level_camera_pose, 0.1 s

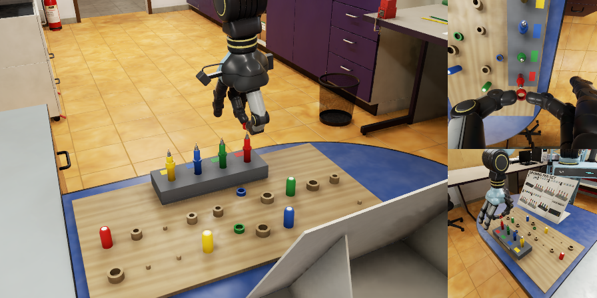R 37 432 869, 5 100 6, -38 -4 92, 14, tips 0 -22 157, 30 100 174, 0 16 160, -30 100 174. Camera 566, -2 49 87, 100 3 0
R509608467505600506462496592014t500500500i500500500m500500500r500500500

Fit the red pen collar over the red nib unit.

R509609467505600505462497592000t500503499m500495498
